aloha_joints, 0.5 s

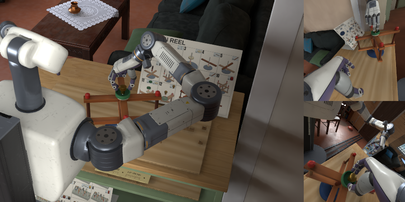R joints 96 36 -87 93 125 -75 -58, 491 -65 960, 0 0 -100, -37 93 0, 35, tips 15 22 125, 24 72 125, 6 72 126, -10 40 66, -21 39 59. L joints 47 73 -37 115 103 -68 3, 457 253 931, -21 -27 -94, -79 62 0, 46, tips 15 -5 125, 15 -89 126, 6 -43 74, -10 -40 66, -21 -39 59. Torso joints 592. Base. Camera -631 -614 1928, 72 28 -64, 40 -92 6
[0.816, 1.268, -0.638, 2.010, 1.789, -1.193, 0.059, 0.48, 0.015, -0.005, 0.125, 0.015, -0.089, 0.126, 0.006, -0.043, 0.074, -0.010, -0.040, 0.066, -0.021, -0.039, 0.059, 1.669, 0.636, -1.524, 1.624, 2.187, -1.306, -1.006, 0.37, 0.015, 0.022, 0.125, 0.024, 0.072, 0.125, 0.006, 0.072, 0.126, -0.010, 0.040, 0.066, -0.021, 0.039, 0.059, 0.592, 0.000, 0.000, 0.000]

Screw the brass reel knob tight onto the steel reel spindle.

[0.814, 1.268, -0.639, 2.011, 1.789, -1.190, 0.059, 0.47, 0.015, -0.005, 0.125, 0.015, -0.088, 0.126, 0.006, -0.043, 0.074, -0.010, -0.041, 0.065, -0.021, -0.039, 0.059, 1.640, 0.444, -1.492, 1.383, 2.262, -1.698, -1.543, 0.25, 0.015, 0.028, 0.125, 0.024, 0.068, 0.125, 0.006, 0.066, 0.126, -0.010, 0.040, 0.066, -0.022, 0.039, 0.059, 0.593, 0.000, 0.000, 0.000]
